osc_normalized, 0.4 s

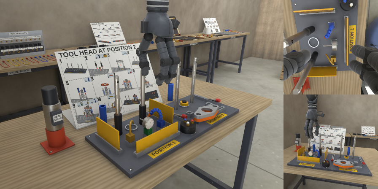R 715 -72 1032, 3 1 -100, -100 -6 -3, 70, tips 0 -47 176, 15 45 178, -15 46 178. Base. Camera 180 291 1213, 80 -48 -36, -51 -86 0

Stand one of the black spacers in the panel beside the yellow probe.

[0.282, 0.446, -0.316, 0.457, -0.221, -0.892, 0.07, 0.000, 0.000, 0.000, 0.000, 0.000, 0.000, 0.000, 0.000, 0.000, 0.000, 0.000, 0.000]
